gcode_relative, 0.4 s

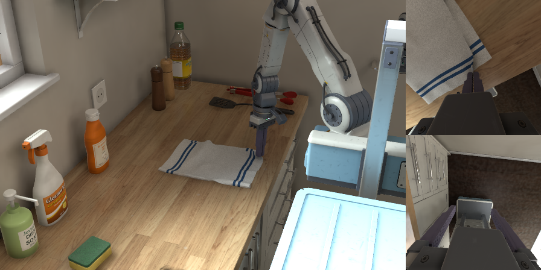R 607 54 1109, 0 0 -100, 0 -100 0, 80. L 437 445 940, -5 2 -100, 88 -47 -5, 2. Camera -1005 106 1850, 81 30 -50, 34 -94 -2

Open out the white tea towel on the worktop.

T1 G91 G1 X0.0 Y-0.1 Z0.0
T2 G91 G1 X-2.6 Y-0.3 Z7.3 A0.0 B0.0 C0.0 S0.0
